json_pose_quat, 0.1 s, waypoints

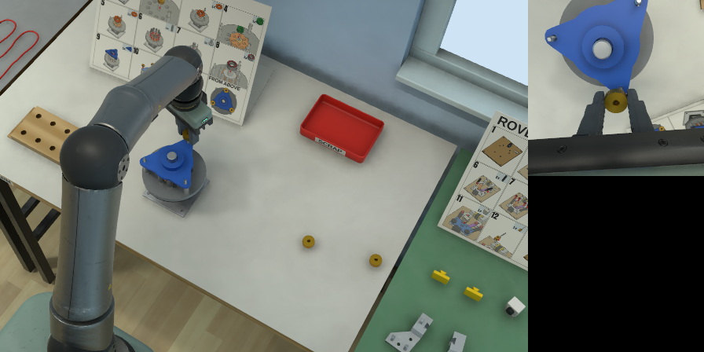R 536 109 975, 0 0 -100, 26 96 -1, 25. Base. Camera -184 -446 2303, 46 24 -86, 51 -86 3
{"arm": {"position": [0.536, 0.109, 0.975], "rotation": [0.001, -0.132, -0.991, 0.003], "gripper": 0.025}, "base": [0.000, 0.000, 0.000]}

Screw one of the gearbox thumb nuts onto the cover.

{"arm": {"position": [0.541, 0.115, 0.968], "rotation": [0.000, -0.129, -0.992, 0.000], "gripper": 0.000}}
